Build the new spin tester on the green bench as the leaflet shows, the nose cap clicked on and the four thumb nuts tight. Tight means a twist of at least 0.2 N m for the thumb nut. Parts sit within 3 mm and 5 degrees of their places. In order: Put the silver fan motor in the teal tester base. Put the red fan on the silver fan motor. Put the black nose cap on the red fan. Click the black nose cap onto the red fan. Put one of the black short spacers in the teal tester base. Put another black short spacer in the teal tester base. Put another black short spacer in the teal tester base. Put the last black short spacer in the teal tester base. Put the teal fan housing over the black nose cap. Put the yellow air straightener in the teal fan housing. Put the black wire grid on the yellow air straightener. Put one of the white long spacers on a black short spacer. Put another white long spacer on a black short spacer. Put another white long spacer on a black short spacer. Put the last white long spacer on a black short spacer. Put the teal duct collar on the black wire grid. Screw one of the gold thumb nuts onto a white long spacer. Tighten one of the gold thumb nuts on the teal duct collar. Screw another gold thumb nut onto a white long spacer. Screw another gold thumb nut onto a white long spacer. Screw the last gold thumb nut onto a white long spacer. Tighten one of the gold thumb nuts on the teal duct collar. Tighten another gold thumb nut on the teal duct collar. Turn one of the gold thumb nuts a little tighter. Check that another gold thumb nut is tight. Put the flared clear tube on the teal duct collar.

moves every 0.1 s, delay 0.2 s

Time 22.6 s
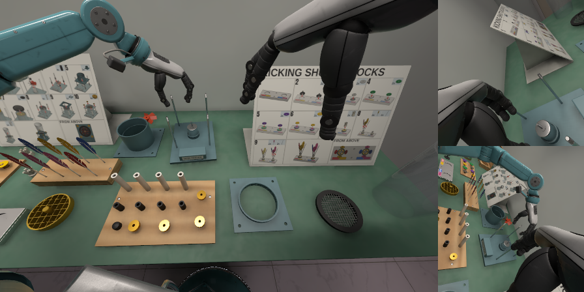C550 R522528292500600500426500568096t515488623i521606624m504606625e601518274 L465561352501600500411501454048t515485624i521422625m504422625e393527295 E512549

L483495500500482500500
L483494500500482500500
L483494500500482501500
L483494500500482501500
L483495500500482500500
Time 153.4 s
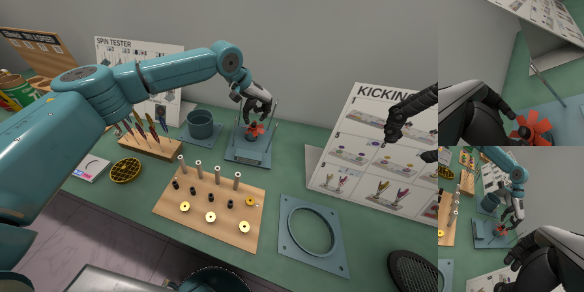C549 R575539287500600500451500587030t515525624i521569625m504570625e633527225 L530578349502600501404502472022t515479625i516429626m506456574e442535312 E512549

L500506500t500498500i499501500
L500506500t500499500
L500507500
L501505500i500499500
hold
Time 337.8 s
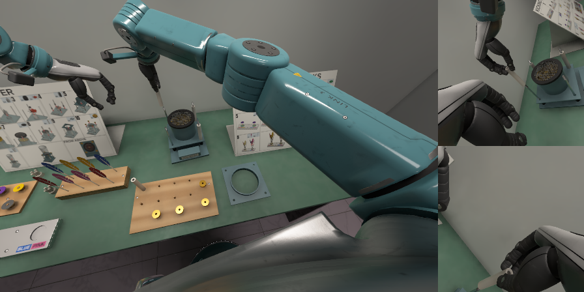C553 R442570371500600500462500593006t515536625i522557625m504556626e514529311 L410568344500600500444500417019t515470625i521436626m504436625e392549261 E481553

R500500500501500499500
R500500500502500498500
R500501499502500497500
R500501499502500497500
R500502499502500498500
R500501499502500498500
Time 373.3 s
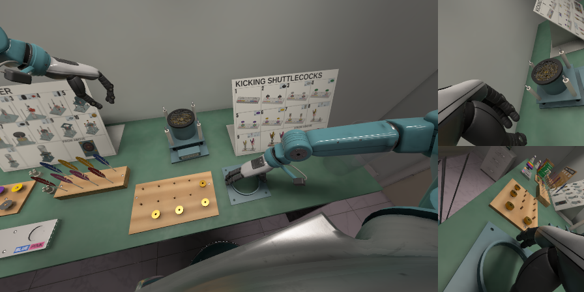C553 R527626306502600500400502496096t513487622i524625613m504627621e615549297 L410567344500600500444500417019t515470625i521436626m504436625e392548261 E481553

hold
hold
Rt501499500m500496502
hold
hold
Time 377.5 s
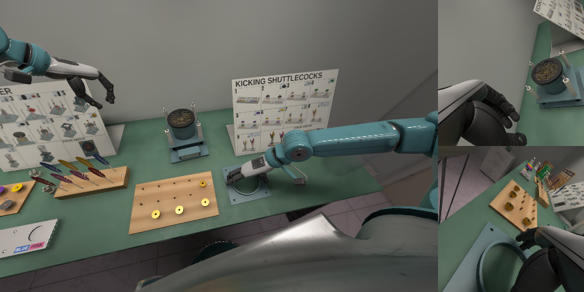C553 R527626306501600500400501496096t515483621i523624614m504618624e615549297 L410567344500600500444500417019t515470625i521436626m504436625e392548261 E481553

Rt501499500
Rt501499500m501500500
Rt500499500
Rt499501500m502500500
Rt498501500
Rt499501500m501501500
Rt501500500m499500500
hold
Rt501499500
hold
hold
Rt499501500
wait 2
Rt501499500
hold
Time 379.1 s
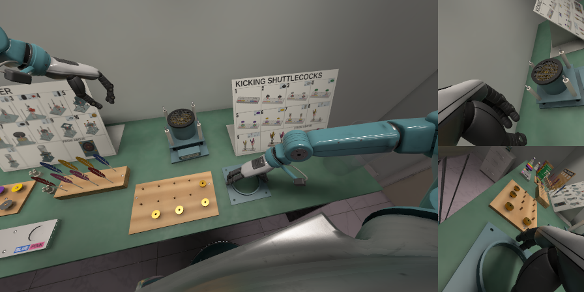C553 R527626306501600500400501496096t516483621i523624614m504618623e615549297 L410567344500600500444500417019t515470625i521436626m504436625e392548261 E481553

hold
Rt499501500
Rt498501500
Rt499500500
Rt501500500
Rt501500500
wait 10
Rt499504501i500502499
hold
Rt499503501i500502499
Ri500502499
hold
hold
hold
Rt499498500
Rt500506502i500501499
Rt500502500
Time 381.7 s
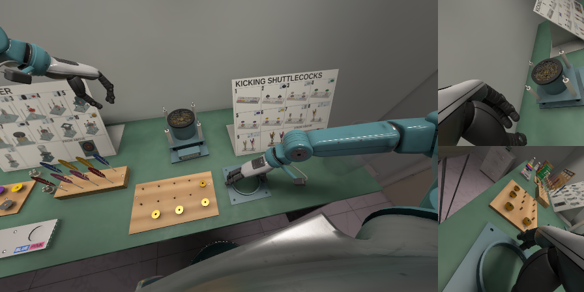C553 R527626306501600500400501496096t514486622i524628612m504618623e615549297 L410567344500600500444500417019t515470625i521436626m504436625e392548261 E481553

Rt501504501
Rt500499500i501503498
Rt500498499
Rt500498499
Ri499500500
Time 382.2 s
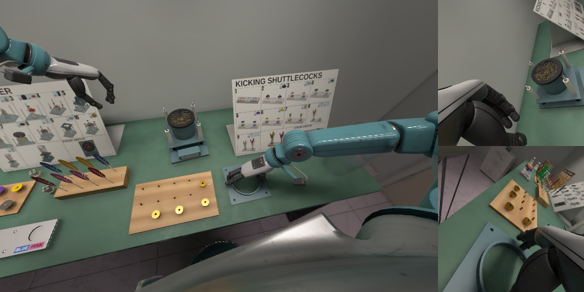C553 R527626306501600500400501496096t514489623i524628612m504618623e615549297 L410567344500600500444500417019t515470625i521436626m504436625e392548261 E481553

Rt500499500i500499501
Rt500499500
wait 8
Rt501507502
hold
hold
hold
Rt496497498
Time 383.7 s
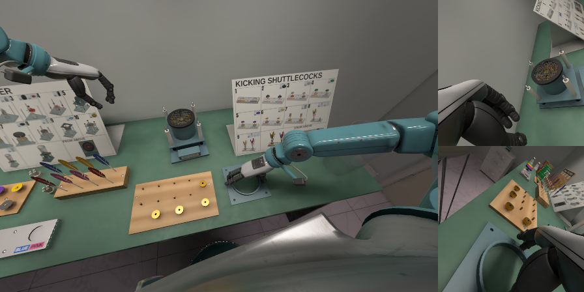C553 R527626306501600500400501496096t515490623i524629612m504618623e615549297 L410567344500600500444500417019t515470625i521436626m504436625e392548261 E481553

Rt491496498
Rt493496498
Rt501498500
Rt506501501
Rt506503501
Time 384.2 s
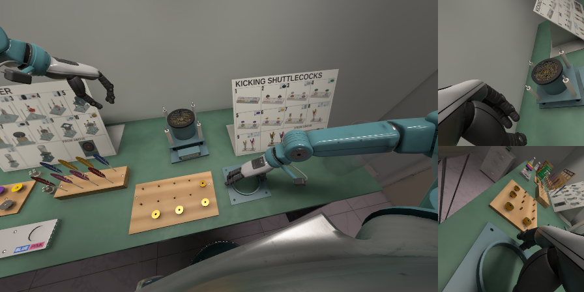C553 R527626306501600500400501496096t508489622i524629612m504618623e615549297 L410567344500600500444500417019t515470625i521436626m504436625e392548261 E481553

Rt503504501
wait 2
Rt499492498
Rt500501501
Rt501503500
Rt501506501
Rt501503500
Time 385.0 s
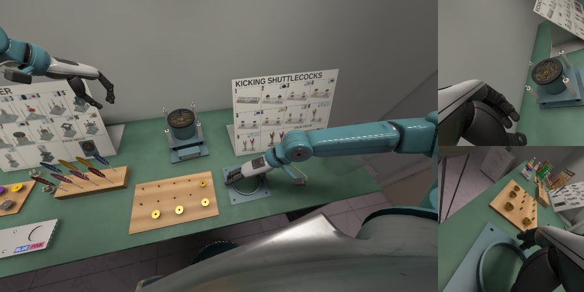C553 R527626306501600500400501496096t514489623i524629612m504618623e615549297 L410567344500600500444500417019t515470625i521436626m504436625e392548261 E481553

hold
Rt500499500
Rt497495499
hold
Rt500498499
Rt502502500
Rt502503501
hold
Rm500495501
hold
Rm500493501
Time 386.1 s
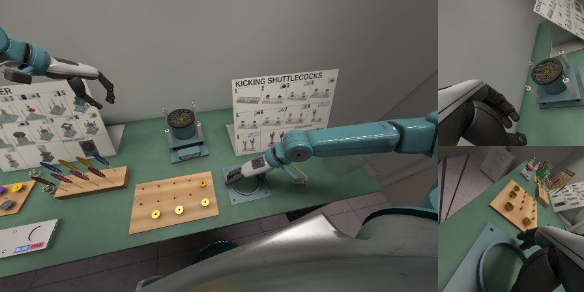C553 R527626306501600500400501496096t515492623i524629612m504618623e615549297 L410567344500600500444500417019t515470625i521436626m504436625e392548261 E481553

Rt499498499m500492502
Rt496496499m499490503
Rm499490503
hold
R501501500m500494502
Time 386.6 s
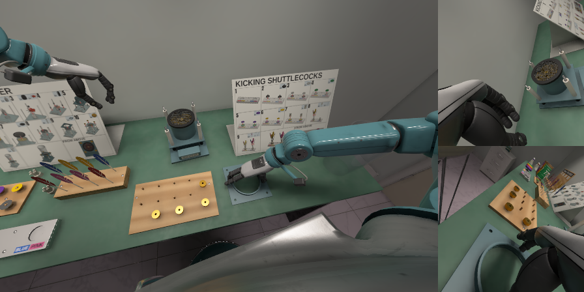C553 R527626306500600500400500496096t514490623i524629612m504613624e615549297 L410567344500600500444500417019t515470625i521436626m504436625e392548261 E481553

Rm501497501
Rm501500500
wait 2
Rt498498499m500504498
Rt498493497m500511497
Rt499499500m500513496
Rt500502501m500507498
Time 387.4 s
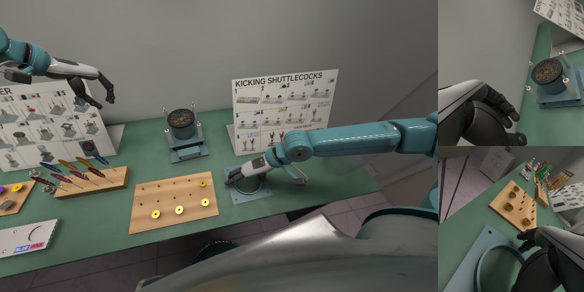C553 R527625306500600500400500496096t511488622i524629612m504612625e616549296 L410567344500600500444500417019t515470625i521436626m504436625e391548261 E481553

Rt500503501m500499500
Rm500495502
hold
hold
hold
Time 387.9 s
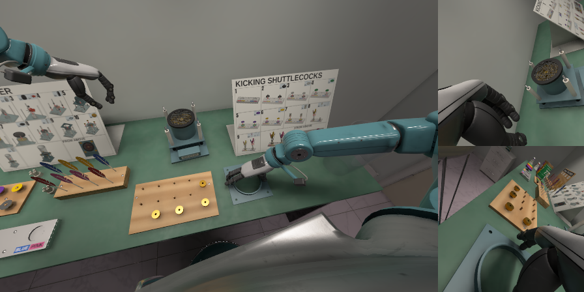C553 R527626306501600500400501496096t510487622i524629612m504621622e615549297 L410567344500600500444500417019t515470625i521436626m504436625e392548261 E481553

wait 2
R501500500
R502500500500500501500
R502500501500500502500
hold
R501500501
hold
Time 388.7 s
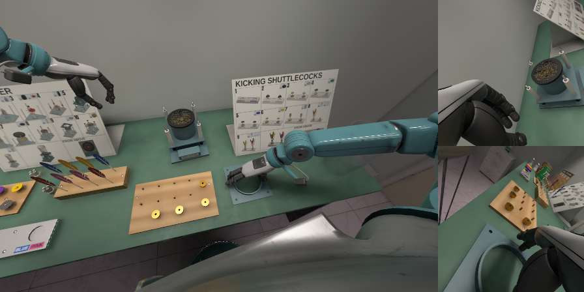C553 R528626306499600500400499496096t510487622i524629612m504619623e616549296 L410567344500600500444500417019t515470625i521436626m504436625e391548261 E481553

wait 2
Rt500498500
Rt502508502
Rt502509502
hold
Rt497500499
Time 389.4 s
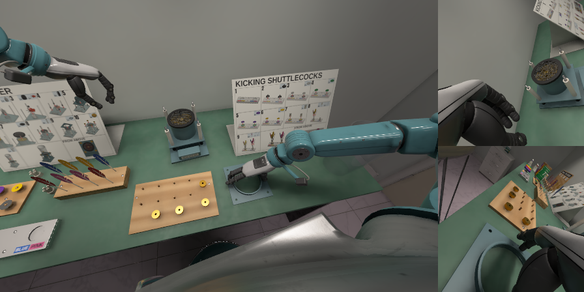C553 R528626306499600500400499496096t510487622i524629612m504619623e616548296 L410567344500600500444500417019t515470625i521436626m504436625e392548261 E481553

Rt496499498
Rt494499498
Rt499498499
Rt503499501
Rt505500501
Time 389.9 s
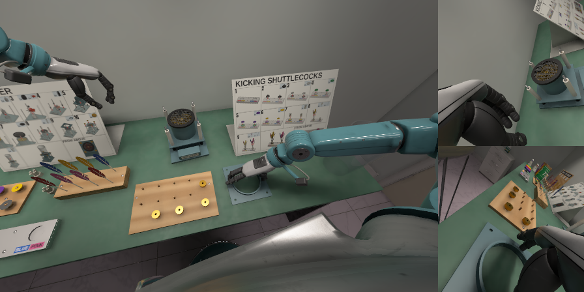C553 R528626306499600500400499496096t507493622i524629612m504619623e616548296 L410567344500600500444500417019t515470625i521436626m504436625e392548261 E481553

Rt504502501
hold
hold
R499500499500501501500
R499501498
Rt500499500
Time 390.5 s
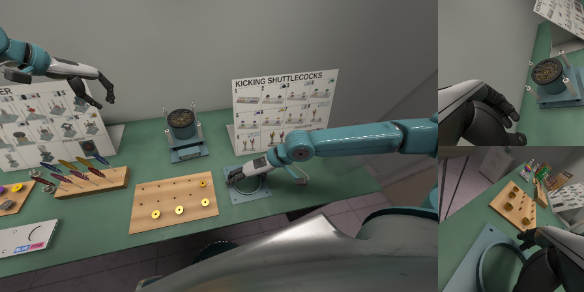C553 R528626306499600500400499496096t511493623i524629612m504619623e616548296 L410567344500600500444500417019t515470625i521436626m504436625e392548261 E481553

Rt497497499
Rt495498499
Rt492498499
Rt492499498
Rt500494499m500496501
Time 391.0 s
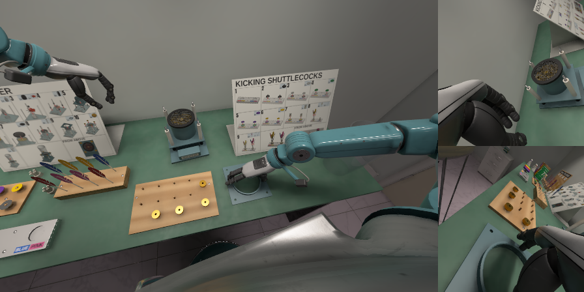C553 R528626306498600500400498497096t507491622i524629612m504619623e616549295 L410567344500600500444500417019t515470625i521436626m504436625e392548261 E481553

Rt506503502
Rt509505502
Rt506509502m500497500
Rt500504500
Rt494501499m501496501
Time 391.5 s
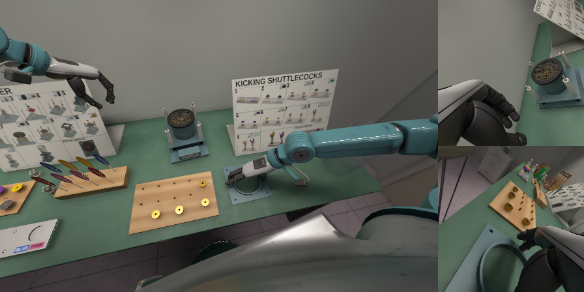C553 R528626306498600500400498497096t509492623i524629612m504616624e616549295 L410567344500600500444500417019t515470625i521436626m504436625e392548261 E481553

hold
Rm501496502
Rt497502500
Rm499497502
hold
hold
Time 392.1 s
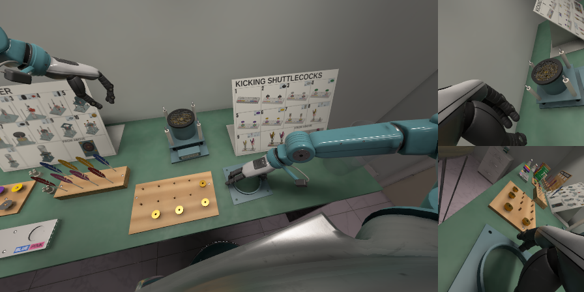C553 R528626306498600500400498497096t504492621i524629612m505614625e616549295 L410567344500600500444500417019t515470625i521436626m504436625e392548261 E481553

R500499500
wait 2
R500498500
R500497501
R500497501
R500497500
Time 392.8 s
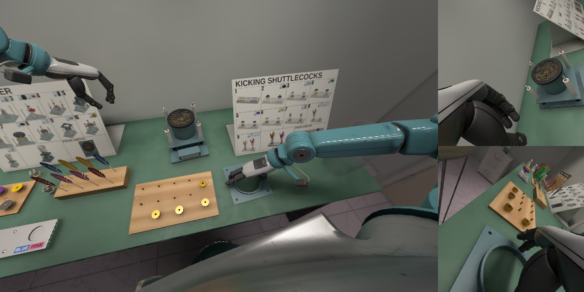C553 R528625306498600500400498497096t503492621i524629612m504614625e617548295 L410567344500600500444500417019t515470625i521436626m504436625e392548261 E481553

hold
R500498500
hold
hold
hold
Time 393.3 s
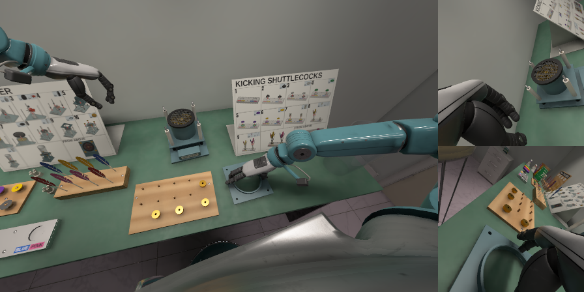C553 R528624306498600500400498497096t503492621i524629612m504614625e617548295 L410567344500600500444500417019t515470625i521436626m504436625e391548261 E481553

hold
hold
hold
hold
hold
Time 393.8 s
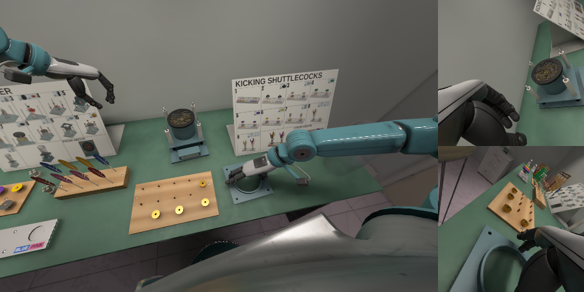C553 R528624306498600500400498497096t503492621i524629612m504614625e617548295 L410567344500600500444500417019t515470625i521436626m504436625e392548261 E481553

hold
hold
hold
hold
hold
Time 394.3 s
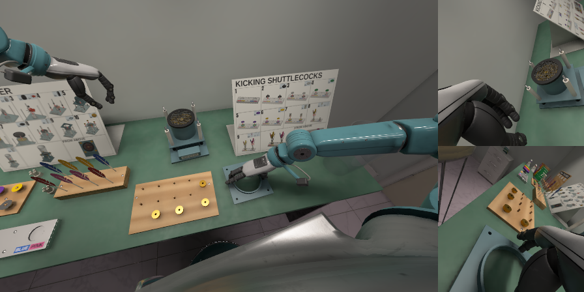C553 R528624306498600500400498497096t503492621i524629612m504614625e617548295 L410567344500600500444500417019t515470625i521436626m504436625e392548261 E481553

hold
hold
hold
hold
hold
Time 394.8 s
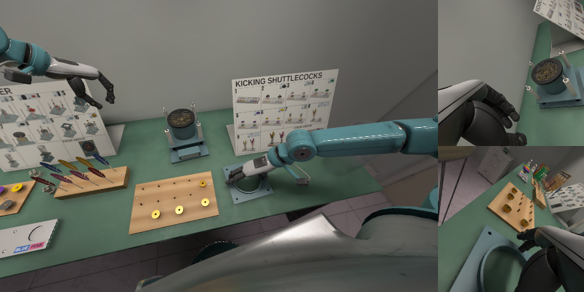C553 R528624306498600500400498497096t503492621i524629612m504614625e617548295 L410567344500600500444500417019t515470625i521436626m504436625e392548261 E481553

hold
hold
hold
hold
hold
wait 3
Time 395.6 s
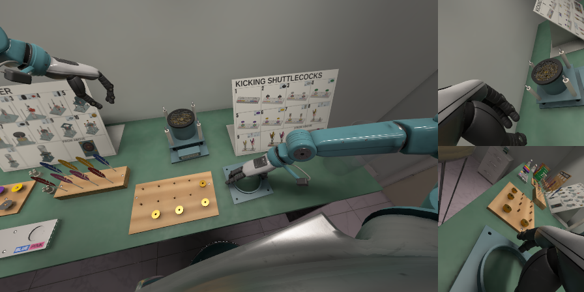C553 R528624306498600500400498497096t503492621i524629612m504614625e617548295 L410567344500600500444500417019t515470625i521436626m504436625e392548261 E481553

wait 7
R500497500
R500495500
R500492500
R499490500
R498490501
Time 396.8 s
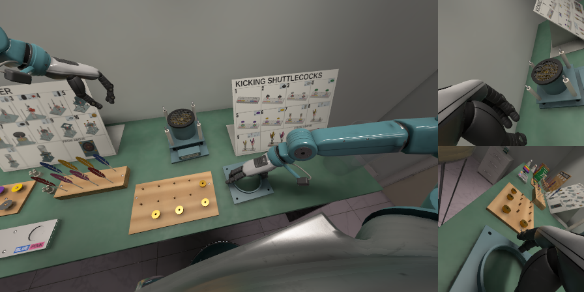C553 R528623306498600500400498497096t503492621i524629612m504614625e617548295 L410567344500600500444500417019t515470625i521436626m504436625e392548261 E481553

R496491502
R493492504
R490493506
R488493508
R486492509
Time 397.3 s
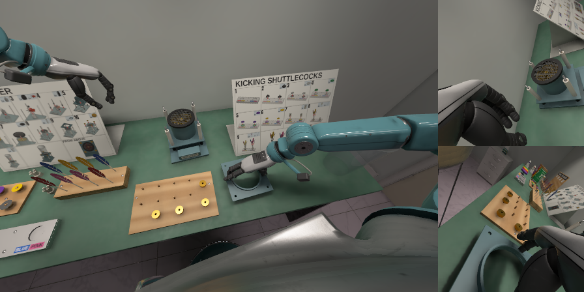C553 R526619307498600500400498497096t503492621i524629612m504614625e617547295 L410567344500600500444500417019t515470625i521436626m504436625e391548261 E481553

R484492509
R484493509
R486493509
R488493508e490498510
R490495506
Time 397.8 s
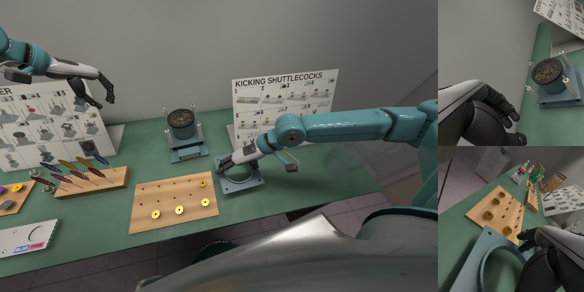C553 R518615312498600500400498497096t503492621i524629612m504614625e611548301 L410567344500600500444500417019t515470625i521436626m504436625e392548261 E481553

R491496505
R494497504
R496497503
hold
hold
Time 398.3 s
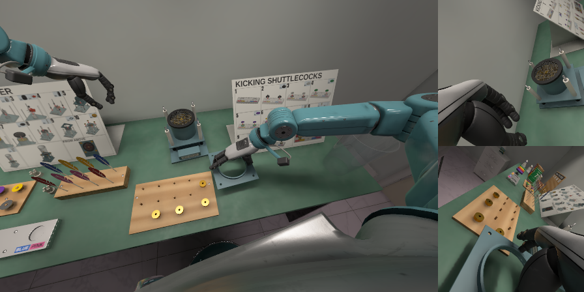C553 R513613315498600500400498497096t503492621i524629612m504614625e607548305 L410567344500600500444500417019t515470625i521436626m504436625e392548261 E481553

hold
R499497501
R499495501
R498492502
R497489502
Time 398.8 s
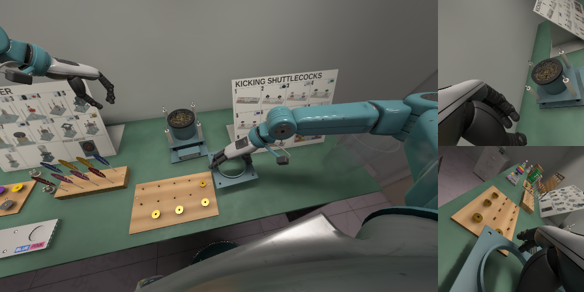C553 R513612315498600500400498497096t503492621i524629612m504614625e606548306 L410567344500600500444500417019t515470625i521436626m504436625e392548261 E481553

R495486503
R494484504
R494482505
R493479505
R492478505
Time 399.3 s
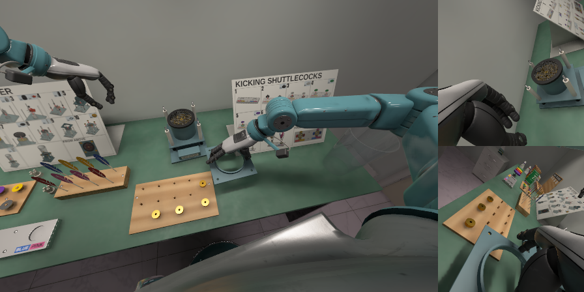C553 R511605317498600500400498497096t503492621i524629612m504614625e605546307 L410567344500600500444500417019t515470625i521436626m504436625e392548261 E481553

R491478506
R491479507
R490480508e491490508
R488482510
R487484511
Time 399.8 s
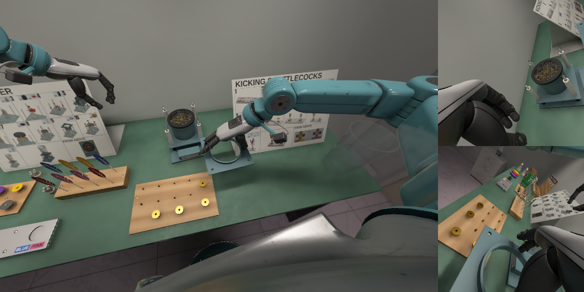C553 R506594320498600500400498497096t503492621i524629612m504614625e602543310 L410567344500600500444500417019t515470625i521436626m504436625e392548261 E481553

R485486513
R484488514500499501500
R483490516
R482491518
R481493518500500500500
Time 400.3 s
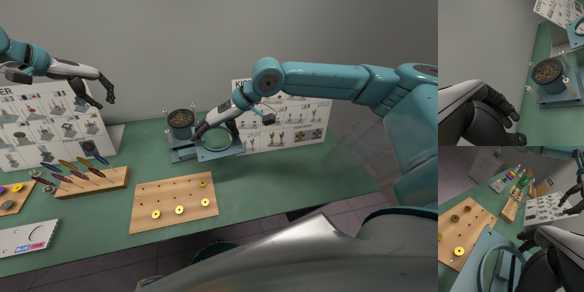C553 R498587326498600500400498496096t503492621i524629612m504614625e595540315 L410567344500600500444500417019t515470625i521436626m504436625e392548261 E481553

R481494518
R481494518
R481494518
R482496517e479496507
R484497516
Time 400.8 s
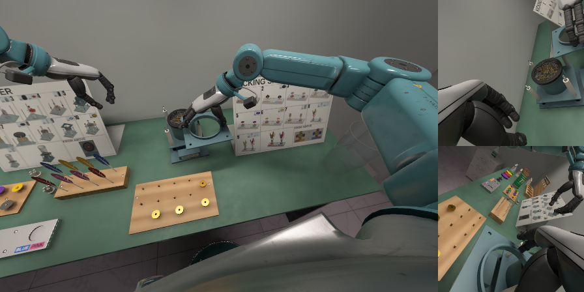C553 R489584335498600500400498496096t503492621i524629612m504614625e583539320 L410567344500600500444500417019t515470625i521436626m504436625e392548261 E481553

R485497515500500501500
R485498514
R485499513
R485499513
R484500513
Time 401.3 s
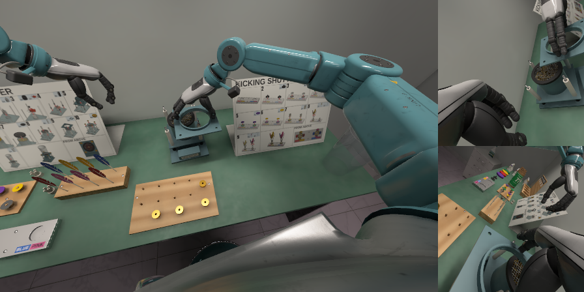C553 R480582344497600499400497495096t503492621i524629612m504614625e573539323 L410567344500600500444500417019t515470625i521436626m504436625e392548261 E481553

R484500514
R484500514
R485500514
R485501513
R485501513
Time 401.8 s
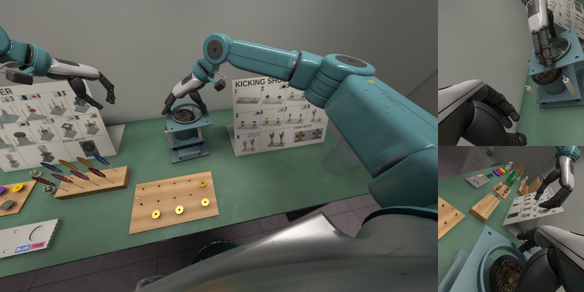C553 R471583351497600499400497495096t503492621i524629612m504614625e562540325 L410567344500600500444500417019t515470625i521436626m504436625e392548261 E481553

R486501512500499500500
R488500511
R490500509
R493501506
R496503504
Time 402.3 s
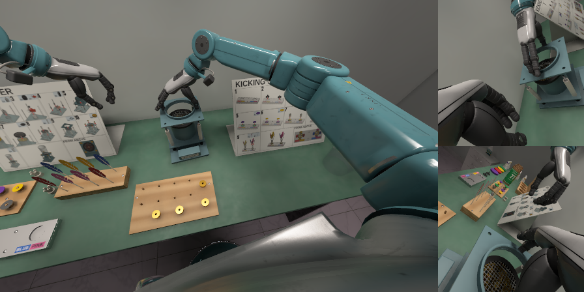C553 R465583357497600498400497494096t503492621i524629612m504614625e550540325 L410567344500600500444500417019t515470625i521436626m504436625e392548261 E481553

R498504502
R499504501
R500504500
hold
hold
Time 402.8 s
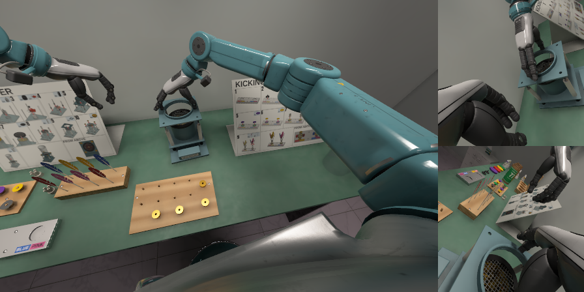C553 R462585359497600499400497495096t503492621i524629612m504614625e547541324 L410567344500600500444500417019t515470625i521436626m504436625e392548261 E481553

hold
R500501500
R500502499
R500502499
R500502499501501500500e502497501
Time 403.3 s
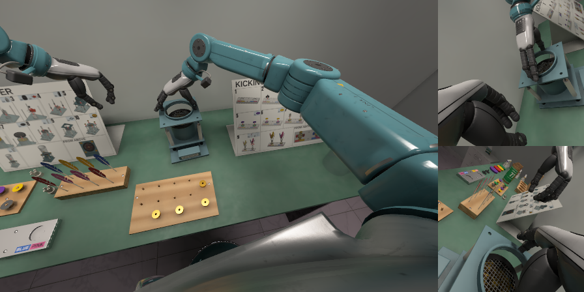C553 R462586359497600499400497495096t503492621i524629612m504614625e547541324 L410567344500600500444500417019t515470625i521436626m504436625e392548261 E481553

R500502500
R501501500500500500500
hold
hold
hold
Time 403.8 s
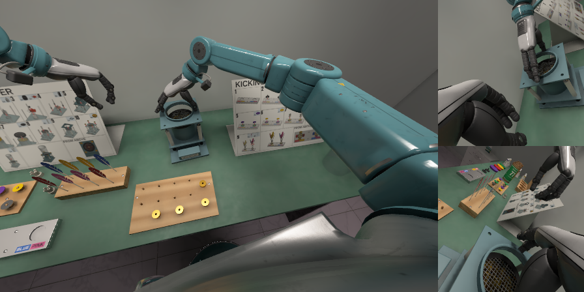C553 R463587359497600499400497495096t503492621i524629612m504614625e547541324 L410567344500600500444500417019t515470625i521436626m504436625e392548261 E481553

hold
R499500500
R499501500
hold
R500501500
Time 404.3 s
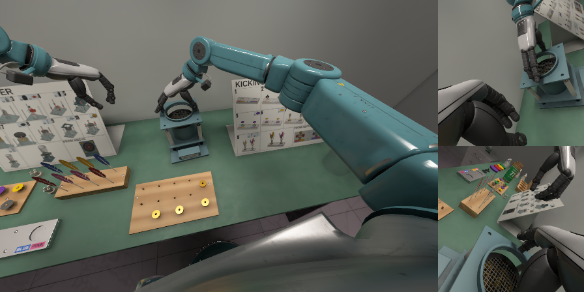C553 R462587359497600499400497495096t503492621i524629612m504614625e547541324 L410567344500600500444500417019t515470625i521436626m504436625e392548261 E481553

R500502499
R500503499
R500502500
R500502500
R500502500
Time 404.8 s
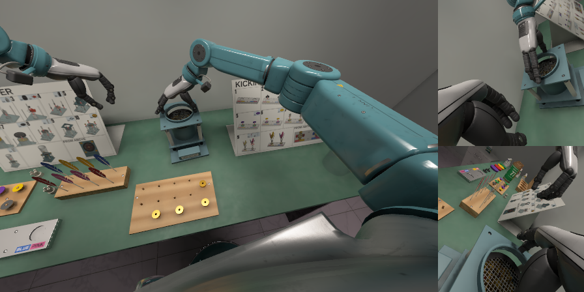C553 R462589358497600499400497495096t503492621i524629612m504614625e547542324 L410567344500600500444500417019t515470625i521436626m504436625e392548261 E481553

hold
hold
hold
R501500500
R501501501
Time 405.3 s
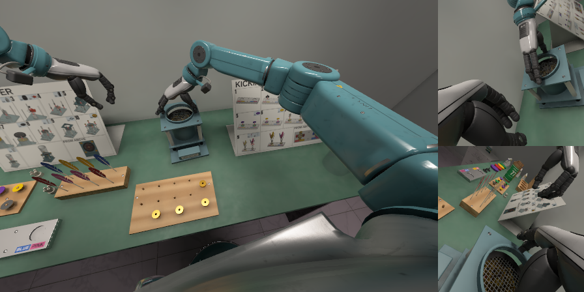C553 R462589358497600499400497495096t503492621i524629612m504614625e547542324 L410567344500600500444500417019t515470625i521436626m504436625e392548261 E481553

R501502501
R500503500
R500504500
R500504500
R500503500
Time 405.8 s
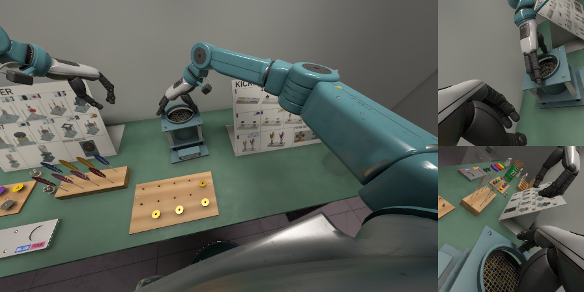C553 R463590359497600499400497495096t503492621i524629612m504614625e547543324 L410567344500600500444500417019t515470625i521436626m504436625e392548261 E481553

R500503500
R500503500
R500502500
R500501500
R500501500
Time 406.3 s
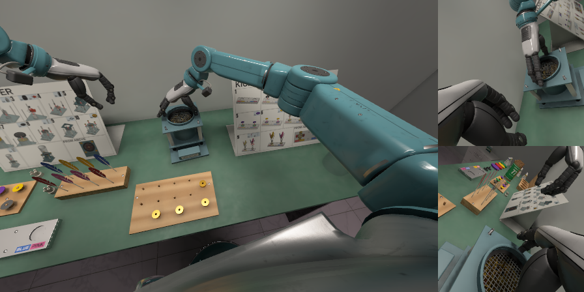C553 R463592359497600499400497495096t503492621i524629612m504614625e547544324 L410567344500600500444500417019t515470625i521436626m504436625e392548261 E481553

hold
hold
Rt499492498m500509497
Rt500497500m500514495
Rm500514495
R500501500m500504498
